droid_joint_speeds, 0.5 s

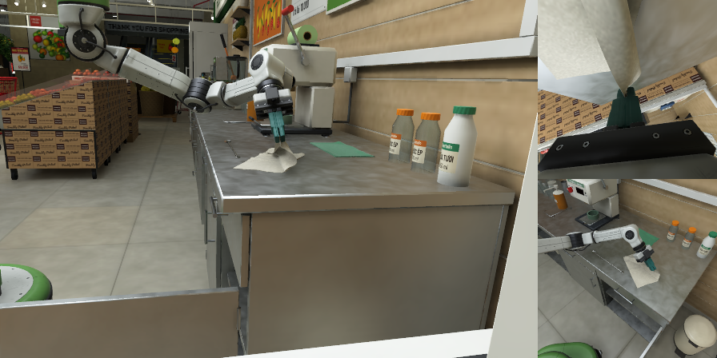R joints 38 63 62 72 -78 -69 51, 398 -659 945, -46 -51 -73, 58 -79 20, 3. Torso joints 365. Camera -417 -1153 1075, 82 52 -24, 55 -84 4

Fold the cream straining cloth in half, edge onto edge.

[-0.20, -0.18, 0.22, 0.58, 0.31, 0.02, -0.08, 0.94, 0.000]
